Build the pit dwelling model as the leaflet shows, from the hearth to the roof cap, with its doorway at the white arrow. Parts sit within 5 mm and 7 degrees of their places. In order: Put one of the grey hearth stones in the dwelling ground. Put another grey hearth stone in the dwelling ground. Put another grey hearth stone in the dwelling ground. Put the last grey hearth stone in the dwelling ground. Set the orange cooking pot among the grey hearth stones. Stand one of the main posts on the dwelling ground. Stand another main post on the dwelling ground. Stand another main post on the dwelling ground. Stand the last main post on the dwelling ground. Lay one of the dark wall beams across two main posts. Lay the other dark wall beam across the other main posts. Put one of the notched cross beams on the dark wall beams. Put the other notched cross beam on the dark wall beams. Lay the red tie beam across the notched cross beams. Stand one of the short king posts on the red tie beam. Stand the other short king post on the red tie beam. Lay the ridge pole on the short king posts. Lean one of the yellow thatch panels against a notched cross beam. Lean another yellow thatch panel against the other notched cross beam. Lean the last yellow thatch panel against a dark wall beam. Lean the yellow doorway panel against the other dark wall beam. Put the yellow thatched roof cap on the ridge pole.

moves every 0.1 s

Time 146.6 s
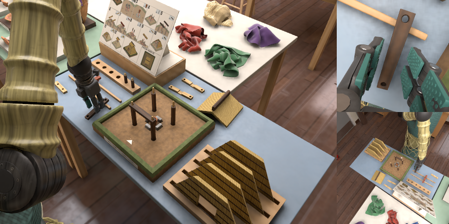C546 R422716470506599510581501441037e431544430

R500508501
R500505500
hold
hold
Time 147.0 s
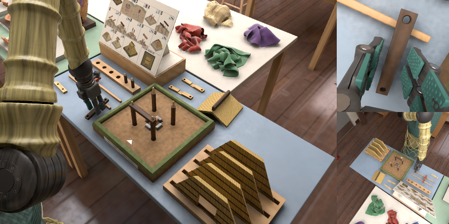C546 R422718471506599510581501441037e429546432

R500500500500500500473
hold
hold
hold
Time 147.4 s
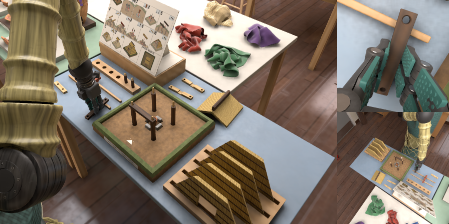C546 R422718471506599510581501441019e429546432

hold
hold
R500488500500499500500e517492493
R501474499499496500500e532483484
R506463498499490501500e549478476
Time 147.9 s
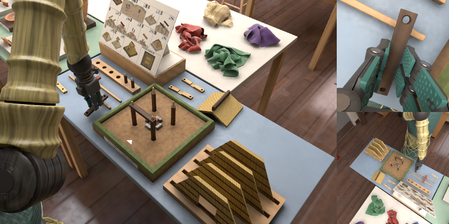C546 R422713471506599509582500443019e435542428

R511460498499485501500e564480471
R517460497498483501500
R524463495498482501500
R529467494498482501500
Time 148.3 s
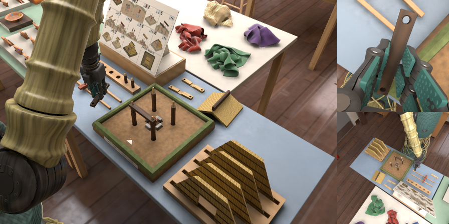C546 R431694469502600508595501469019e464535414

R532470493498482500500
R535474493498481500500e564506463
R537476493498481500500e561509462
R539478492498482500500e555511462
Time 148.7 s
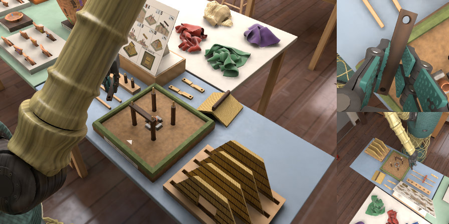C546 R446683465499600506600501496019e492537397

R538479491498482499500e549512463
R538479492498482499500e544512463
R539479492498482499500e538513463
R539479492498482499500e535513463
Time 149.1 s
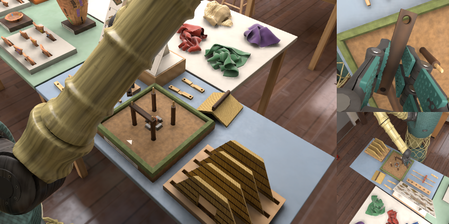C546 R463673462498600503597501524019e512542380

R539480492498482498500e531514465
R539480493498482498500e528514467
R540482492498482498500e525515468
R541487492498482498500e523515471
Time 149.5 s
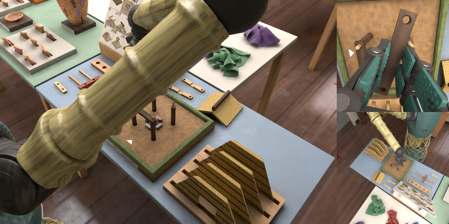C546 R480665458499600500587501549019e525549364

R542496492498482498500e522518475
R535512494499482498500
R527527496499482498500
R514531498499488498500
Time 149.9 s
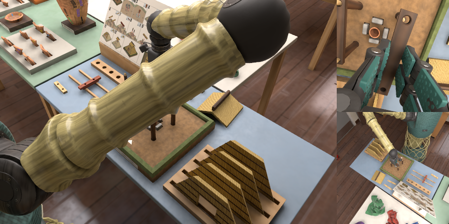C546 R493670455500600499573501569019e534557357

R504527499499494499500e504510510
R499515499
hold
hold
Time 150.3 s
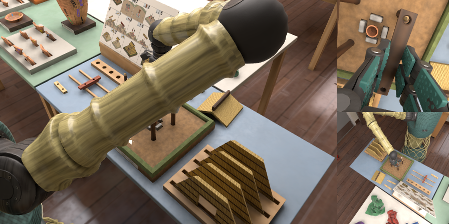C546 R495678455501600498569501572019e535560360

hold
hold
R500501501
R500504501
R499505501501499500500
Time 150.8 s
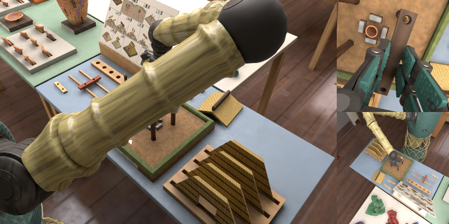C546 R495678455501600498569501572019e535560360

R499505500
R500505499
R500505500
R499505501
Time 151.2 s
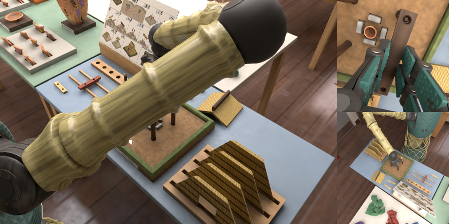C546 R495681455501600499568500573019e535561361

R499505500
R499506499
R499506500
R500505500
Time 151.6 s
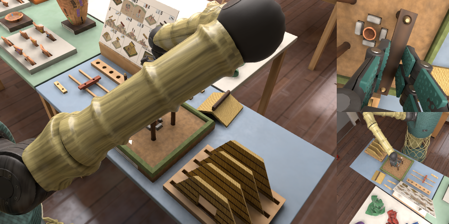C546 R495683455501600499568500573019e535562363

R500504500
R499505500
R499505500e501503503
R499505500e501504503
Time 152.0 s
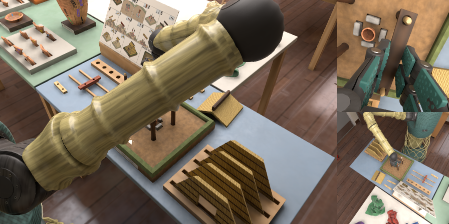C546 R495686455501600499568500573019e535562364

R500505500e500503503
R500504500e500502502
Re500501501
hold
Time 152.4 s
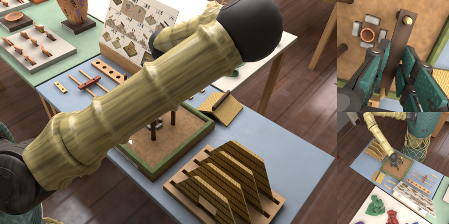C546 R495687455501600498568500573019e535563365

hold
R500500500
hold
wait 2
R499500500500500500514
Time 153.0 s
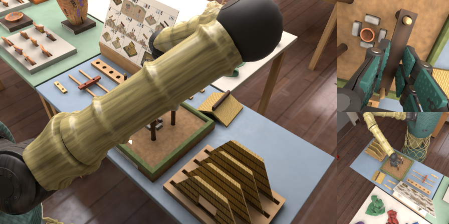C546 R495687455501600498568500573019e535563364

R499500500500500500510
hold
hold
hold
hold
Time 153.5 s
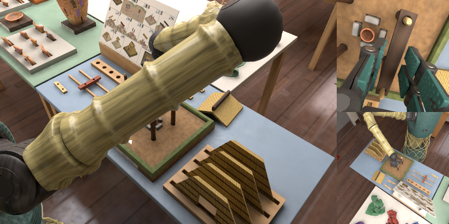C546 R495687455501600498568500573029e535563365

R500484502
R502471507500499500508
R508474522e497497503
R515488538500498500500e496504521
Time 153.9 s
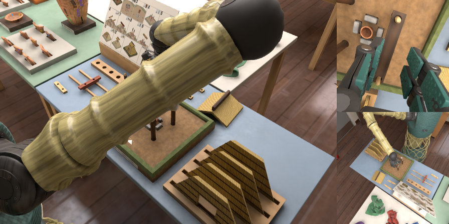C546 R496678460501600499568500574037e534561363

R519506547e494510534
R519518547500498500500e493514539
R518524545501497500500e494519539
R517526543e493521539
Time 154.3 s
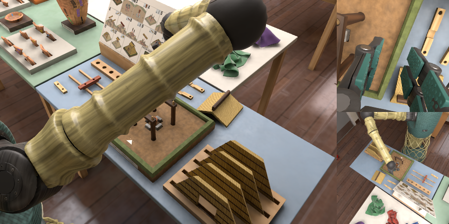C546 R504683477500600498566501576037e531567380

R516531542501498500500e493524538
R515535540501498500500e493527537
R514540534501498500500e494529534
R511542527502498499500e495529529
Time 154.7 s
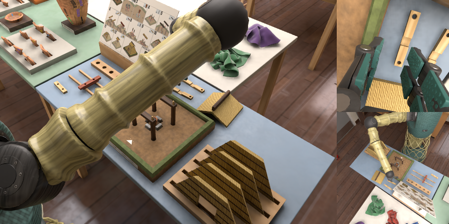C546 R511699497499600498563502578037e528578396

R507538517502498499500
R503529508
R501516502
hold
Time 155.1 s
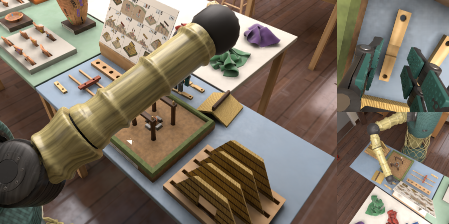C546 R514711501500600498561501579037e527586403

hold
hold
R499509500500499500500
R498518500
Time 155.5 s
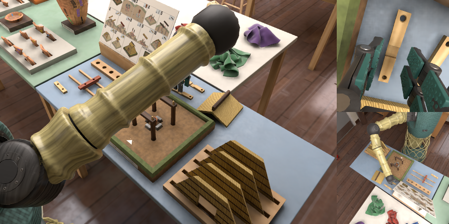C546 R513713501500600499561501579037e527587404

R498519500
R499515500
R499509499
R499505499
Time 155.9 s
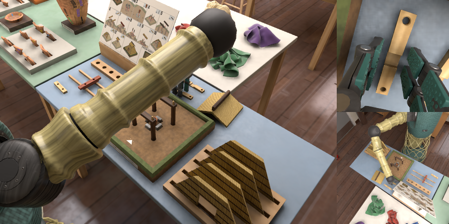C546 R513720501500600499561501579037e526590406

R499503500
hold
hold
R500499500500500500473
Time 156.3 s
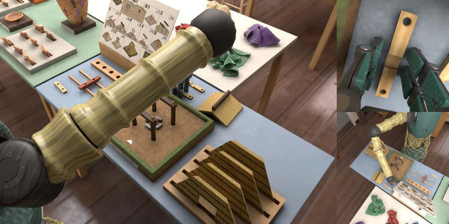C546 R513721501500600499561501579037e526590407

hold
hold
hold
hold
hold
